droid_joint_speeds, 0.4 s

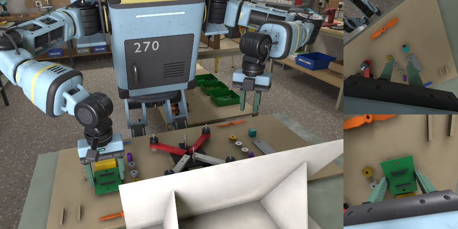R joints 105 45 -109 96 -96 68 53, 492 -256 32, -1 0 -100, 1 -100 0, 71. L joints 92 53 -81 123 78 -91 25, 397 223 121, 0 0 -100, 70 72 0, 33. Torso joints 457. Base. Camera 1126 -220 525, -87 21 -45, 26 96 -4

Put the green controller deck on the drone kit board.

[-0.05, -0.02, -0.01, -0.04, -0.03, -0.04, 0.00, 0.45, 0.00, 0.00, 0.00, -0.01, 0.00, 0.00, 0.00, 0.70, 0.000, 0.000, 0.000, 0.000]
